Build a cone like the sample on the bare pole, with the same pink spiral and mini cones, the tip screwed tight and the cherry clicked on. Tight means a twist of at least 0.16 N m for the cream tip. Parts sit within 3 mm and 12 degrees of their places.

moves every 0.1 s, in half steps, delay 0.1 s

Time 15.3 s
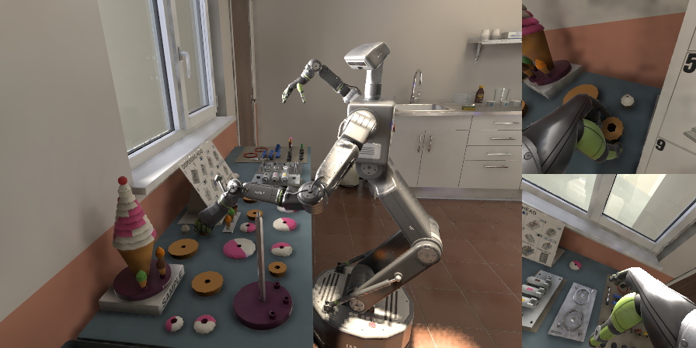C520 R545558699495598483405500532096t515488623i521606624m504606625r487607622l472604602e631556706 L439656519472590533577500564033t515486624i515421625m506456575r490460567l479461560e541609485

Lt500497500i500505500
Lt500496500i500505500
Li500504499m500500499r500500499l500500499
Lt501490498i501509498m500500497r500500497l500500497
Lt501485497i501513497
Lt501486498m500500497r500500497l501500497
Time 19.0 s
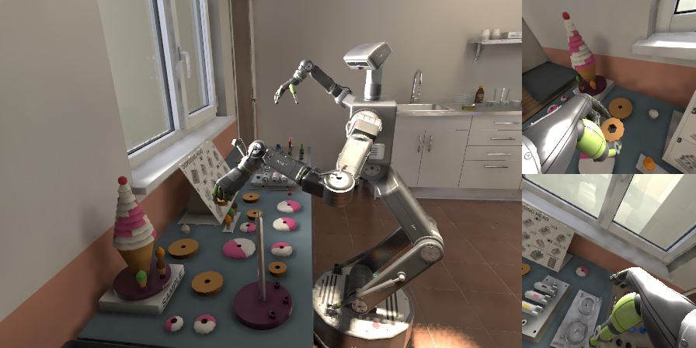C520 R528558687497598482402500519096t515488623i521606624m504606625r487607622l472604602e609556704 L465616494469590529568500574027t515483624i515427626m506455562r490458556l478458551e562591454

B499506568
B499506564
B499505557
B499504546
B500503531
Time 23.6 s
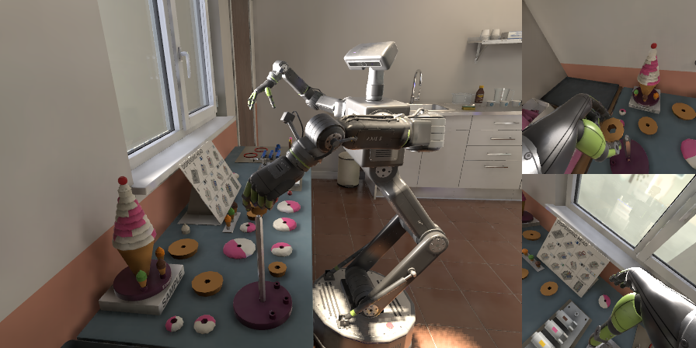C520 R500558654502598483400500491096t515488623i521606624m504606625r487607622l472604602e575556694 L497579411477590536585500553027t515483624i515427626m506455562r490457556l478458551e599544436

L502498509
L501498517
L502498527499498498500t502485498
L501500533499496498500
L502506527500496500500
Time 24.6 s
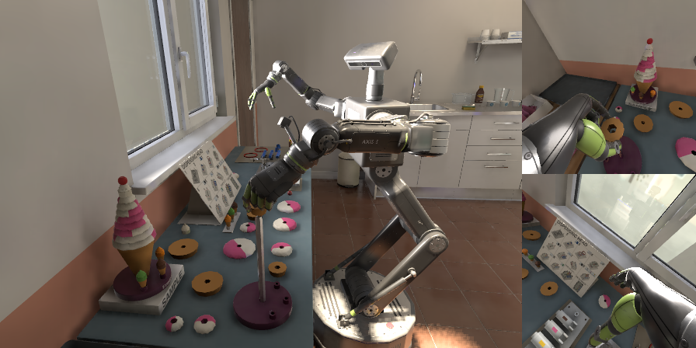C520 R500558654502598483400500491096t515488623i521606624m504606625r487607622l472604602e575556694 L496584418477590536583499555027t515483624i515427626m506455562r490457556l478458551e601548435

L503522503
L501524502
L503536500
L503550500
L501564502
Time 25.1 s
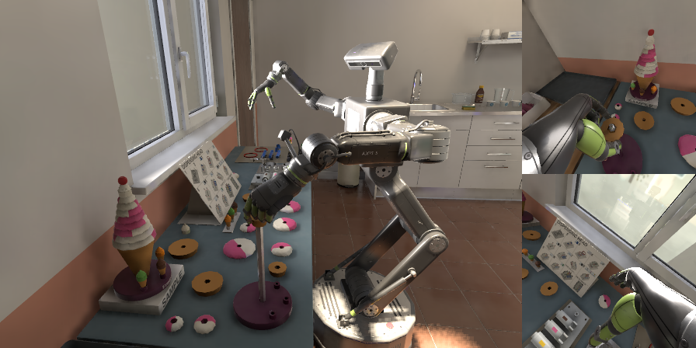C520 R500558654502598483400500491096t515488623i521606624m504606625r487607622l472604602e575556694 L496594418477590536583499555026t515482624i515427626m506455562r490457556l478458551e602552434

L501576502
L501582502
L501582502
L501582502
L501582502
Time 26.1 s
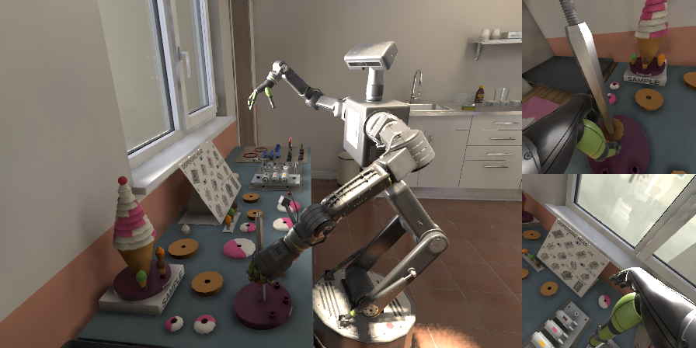C520 R500558653502598483400500491096t515488623i521606624m504606625r487607622l472604602e575556694 L497635418477590536583499555027t515483624i515427625m506455562r490457556l478458551e592556435

L499532506e471496508
L500526503e468492508
L501512502498500501500e483496504
Le493494504
hold
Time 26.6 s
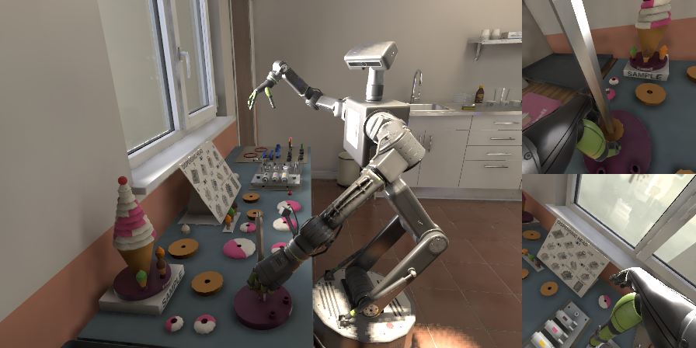C520 R500558653502598483400500491096t515488623i521606624m504606625r487607622l472604602e575556694 L497642418477590536583500556027t514483624i515427625m506455562r490457556l478458551e586556437

hold
hold
R503502503 L500502503
R503516503e500516500 L500514503e500518500
R501530502e500532500 L501528502e500532500
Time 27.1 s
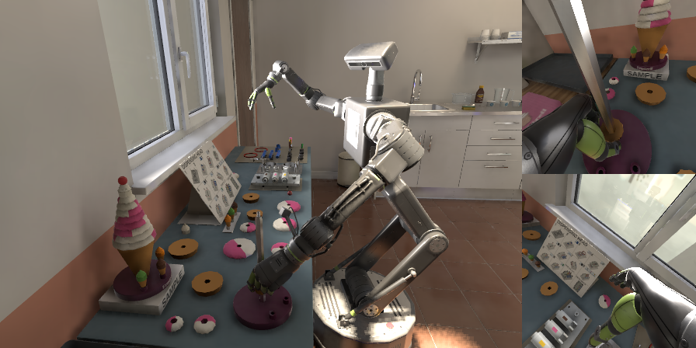C520 R500559654502598483400500491096t515488623i521606624m504606625r487607622l472604602e575558695 L497644418477590536583500556027t514483624i515427625m506455562r490457556l478458551e586557437

R501538502e499540498 L501536502e500540500
R501532502e499536498 L500530503t503488498i501512497e502536499
R504516502e500522500 L500516503t503486498i501513497
Lt503485497
L503498503
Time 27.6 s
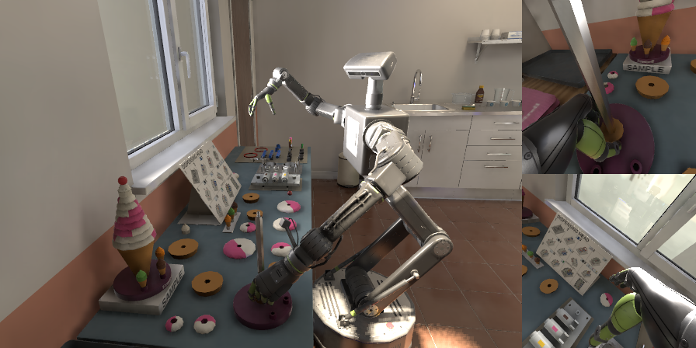C520 R500566653502598483400500491096t515488623i521606624m504606625r487607622l472604602e575565694 L497651418477590536583500556027t515483624i515428625m506455562r490457556l478458551e586565437

R500500503
hold
Lt502486498
Lt501493499i501506499
L500498503t500501500i500499500
Lt500502500i500498500
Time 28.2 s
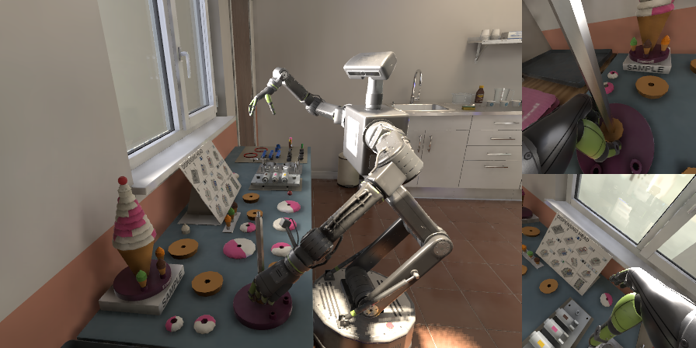C520 R500566654502598483400500491096t515488623i521606624m504606625r487607622l472604602e575565694 L497651418477590536583500555027t515483624i514426625m506455562r490457556l478458551e586565436

Lt500504500i500496500
Lt500510500i500489500m500501503r500502502l500501502
Lt500508500m500501506r500503504l501502503
Lt500504500r500503504l501502506
Lm500500506r500501506l500501503
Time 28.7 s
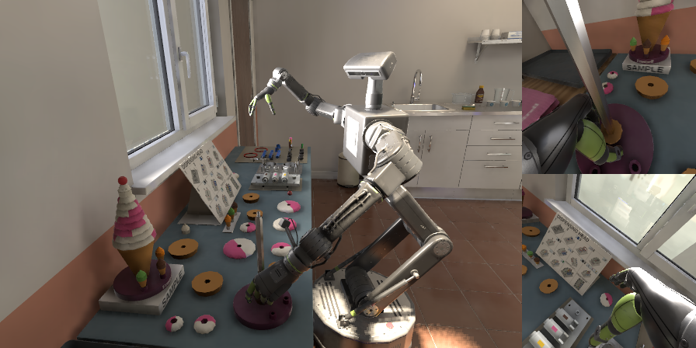C520 R500566654502598483400500491096t515488623i521606624m504606625r487607622l472604602e575565694 L496651419477590536583500555042t515492624i514415625m506456567r490459559l478460553e586565437

Li501500500m500500506
Ll500500502
Lm500500503r500500502
Lr500500502
Ll500500502
hold
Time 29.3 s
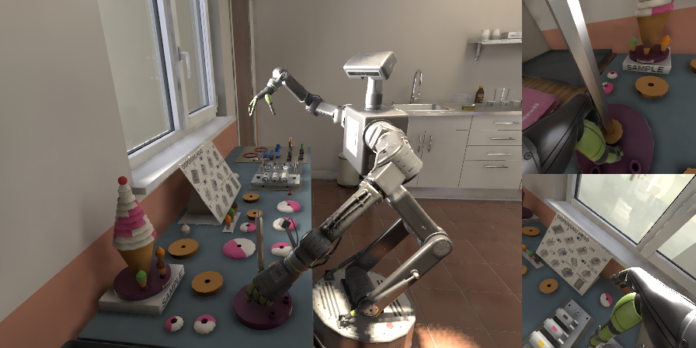C520 R500566654502598483400500491096t515488623i521606624m504606625r487607622l472604602e575565694 L496651418477590536583500556041t515492624i515415625m506456574r490460566l478460559e586565437

hold
hold
Ll501501500
L500496500
hold
L501496502
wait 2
R503496500
R503488500e500488500 L501486502e497486500
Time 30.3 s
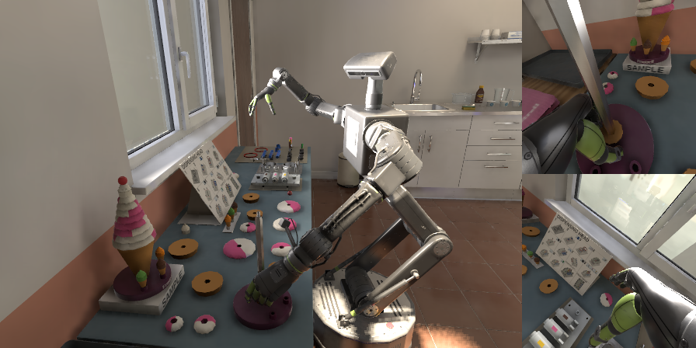C520 R500566654502598483400500491096t515488623i521606624m504606625r487607622l472604602e575565694 L496651418477590536583500556042t515492624i515415625m506456574r490460566l479461559e586565437

R501470502e500472500 L501468502e497470500
R501456502e501456502 L501452502e498456501
R503452503e499454498 L503448500e500452500
R504450502e496456498 L501448502e500452500
R503456500e499458498 L503456503e497458500
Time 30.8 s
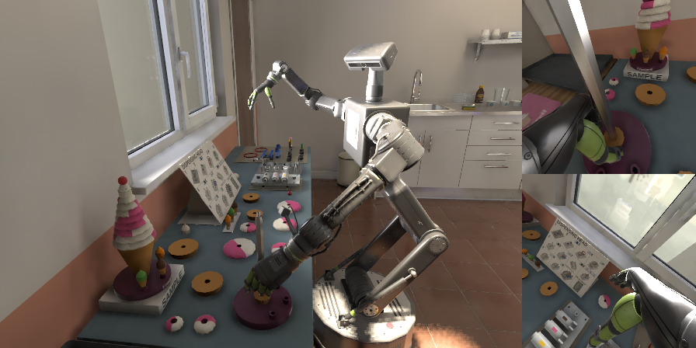C520 R500555654502598483400500491096t515488623i521606624m504606625r487607622l472604602e575554694 L496639418477590536583500556041t515492624i515415625m506456574r490460566l479461559e586553437

R501470502e504466502 L503468503e497468500
hold
hold
hold
hold
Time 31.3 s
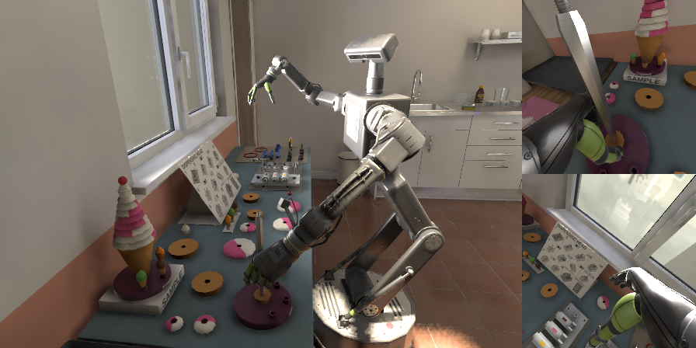C520 R500552654502598483400500491096t515488623i521606624m504606625r487607622l472604602e575550695 L496636418477591536583499556041t515492624i515415625m506456574r490460566l479461559e586549437

R504496502
L503494500t501505500i500495500
L503488497
L508482491t500504500
L515470477e521500494
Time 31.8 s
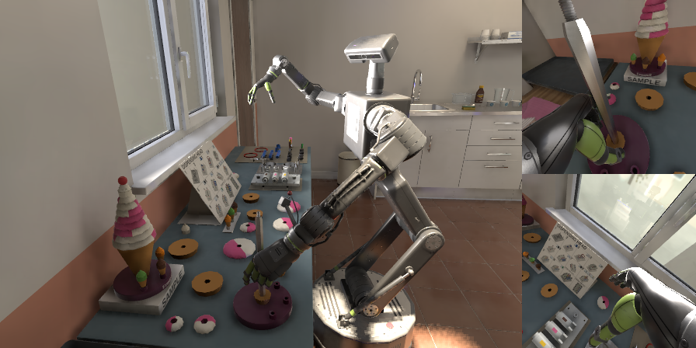C520 R500551654502598483400500491096t515488623i521606624m504606625r487607622l472604602e575550694 L497634417477590536583500556048t515496624i515410625m506456574r490460566l479461559e587549436

L522462464e531506490
L534464447e536512491
L542468437
L547480446
L544488462
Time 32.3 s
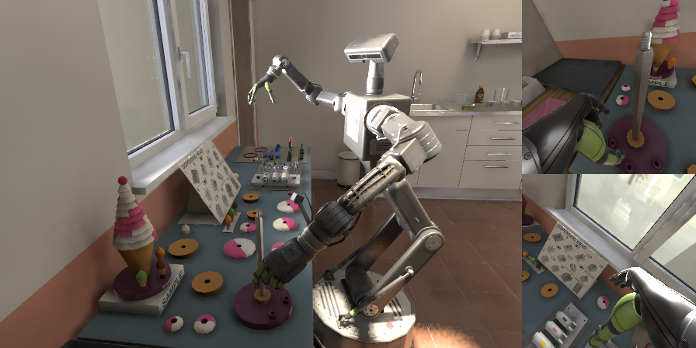C520 R500551654502598483400500491096t515488623i521606624m504606625r487607622l472604602e575550695 L504626405476590536583500556049t515497624i515410625m506456574r490460566l479461559e595551434

R501498502 L538496480
L529498494500498500500
L523498502
L518500506500498500500
L514500507
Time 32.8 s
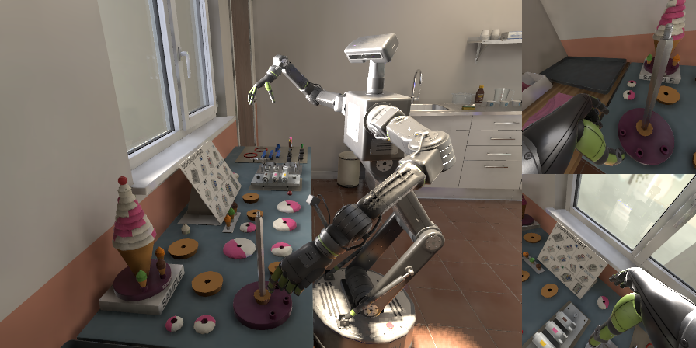C520 R500551653502598483400500491096t515488623i521606624m504606625r487607622l472604602e575550694 L513626401476590536582499557049t515497624i515410625m506456574r490460566l479461559e606558433

L508498506500498500500
L509498508500498500500e520524502
L513502513500496500500
L519502520500492500500
L528504528500490500500
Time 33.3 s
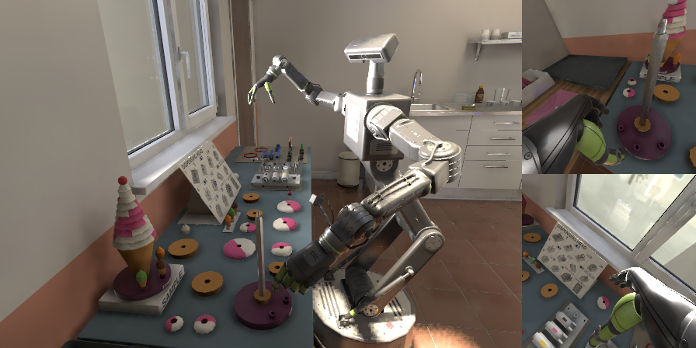C520 R500551653502598483400500491096t515488623i521606624m504606625r487607622l472604602e575550694 L515627403475590535581500559049t515497624i515410625m506456574r490460566l479461559e611563434

L534508545500484500500e563538513
L535510559500480500500e565546519
L531508570500478500500e562554525
L526510577500476500500e551564531
L518512586500474500500e536570535
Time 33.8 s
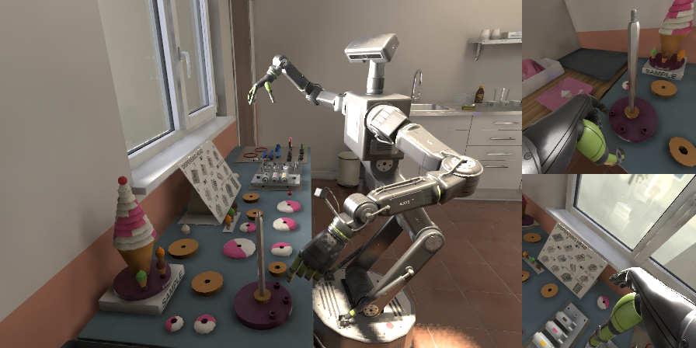C520 R500551654502598483400500491096t515488623i521606624m504606625r487607622l472604602e575550694 L523630418470590530570499572049t515497624i515410625m506456574r490460566l479461559e627575438

L508510595500472500500e517560530
L494512600500472500500
L483512599500472500500
L475514593500472500500
L473516581500474500500
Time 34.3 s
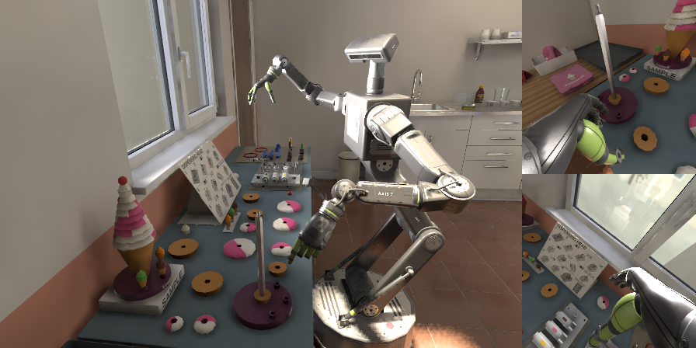C520 R500551654502598483400500491096t515488623i521606624m504606625r487607622l472604602e575550694 L522633444463590521548500588049t515497624i515410625m506456574r490460566l479461559e630591445

L475520562500480500500
L480522542500486500500
L491520523
L498516510
L501508502
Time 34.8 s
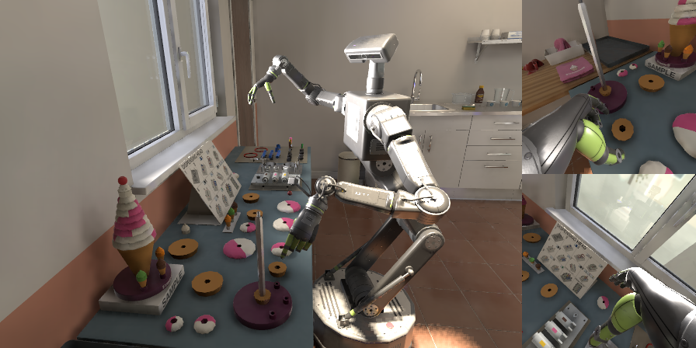C520 R500551654502598483400500491096t515488623i521606624m504606625r487607622l472604602e575550694 L517639457460590515535500594049t515497624i515410625m506456574r490460566l479461559e618602449

L501502502
hold
L502500499
hold
hold
hold
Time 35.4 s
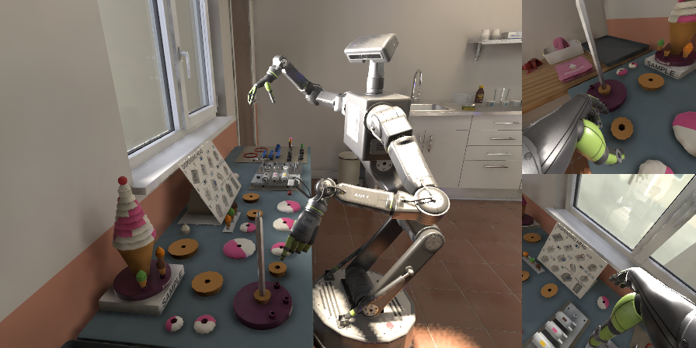C520 R500551654502598482400500491096t515488623i521606624m504606625r487607622l472604602e575550694 L516640457460590516536500593049t515497624i515410625m506456574r490460566l479461559e618602450

L497502500
L492506499
L483514496
L478522492e480508504
L475530492e478512508
L475534492e480518514
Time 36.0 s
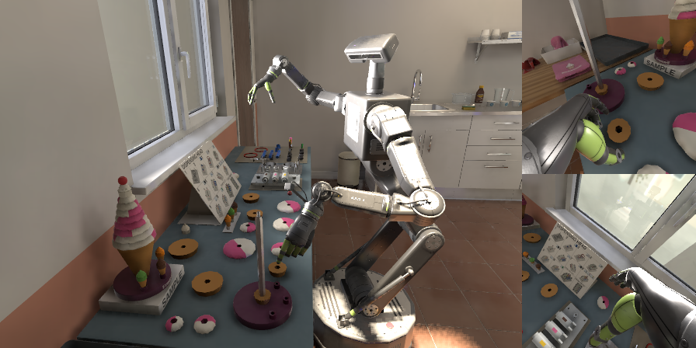C520 R500551654502598482400500491096t515488623i521606624m504606625r487607622l472604602e575550694 L512645456460590516536500593049t515497624i515410625m506456574r490460566l479461559e614605451

L483536496e486518514
L493534498e495514512
L499526498e499510508
L502520499e501508507
L503514500e501506507
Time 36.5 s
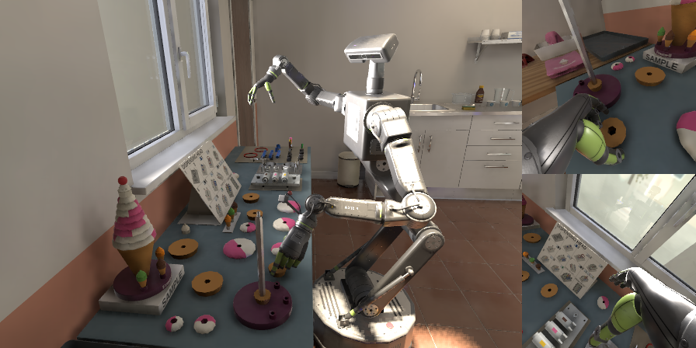C520 R500551654502598482400500491096t515488623i521606624m504606625r487607622l472604602e575550694 L508653455460590516536500593049t515497624i515410625m506456574r490460566l479461559e612608454

L503510500e501504504
Le500502503
hold
hold
L502498499
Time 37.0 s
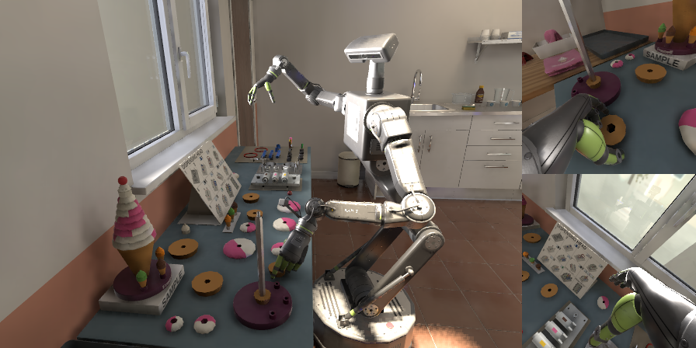C520 R500551654502598482400500491096t515488623i521606624m504606625r487607622l472604602e575550694 L509656455460590516536500593049t515497624i515410625m506456574r490460566l479461559e612609455

Lt500494500i500507500
hold
Lt500494500i500506500
Lt500495500i500506500
Lt500495500i500506500
Lt500496500i500505500
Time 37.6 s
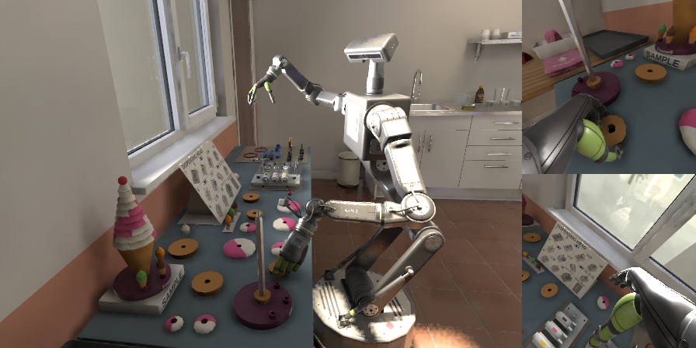C520 R500551654502598482400500491096t515488623i521606624m504606625r487607622l472604602e575550694 L509656455460590516536500593037t515490624i515419625m506456574r490460566l479461559e612609455

Lt500497500i500503500
Lt501492500i501508500m500500498r500499498l500499499
Lt501486499i501513499m500500497r500500497l501500497
Lt501486499i501514499m500500497l501500497
Lt501484498i501515498m500500497r500500497l501500497
Lm500500497r500500497
Lm500500497r500500497l500500498
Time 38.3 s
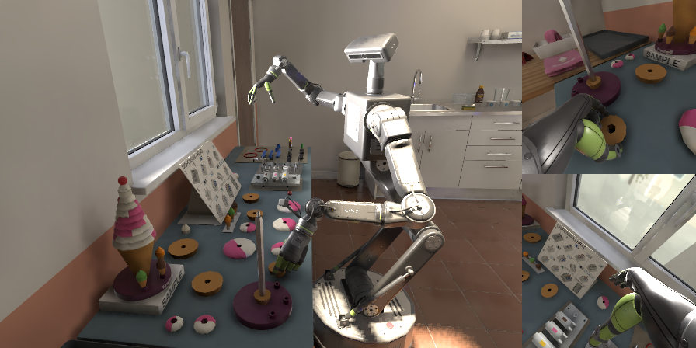C520 R500551654502598482400500491096t515488623i521606624m504606625r487607622l472604602e575550694 L509656455460590516536500593034t515487624i515421626m506456570r491460561l479461555e612609455

Li501516497m500500497r500500497l500500498
hold
L503496500m500500497r500499497l500499498
L503490500
L502482499i502515498m500500497r499499498
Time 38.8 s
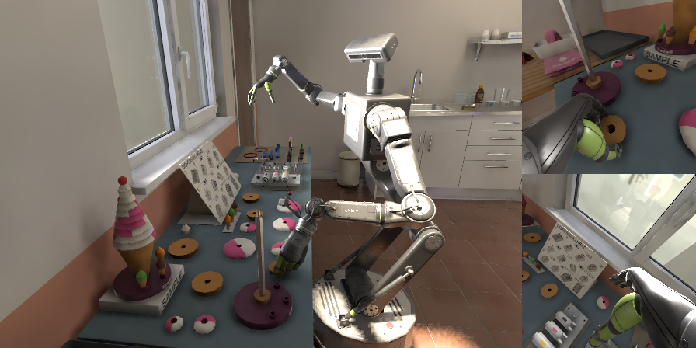C520 R500551654502598482400500491096t515488623i521606624m504606625r487607622l472604602e575550694 L509655455460590515536500593034t515488624i514421625m506456565r491459557l479460552e612609455

L500470500
L500456497m500499498r499499499l500499499
L497444490500498500500e491478479
L493442485e487474477
L487446477r500498499l500499499
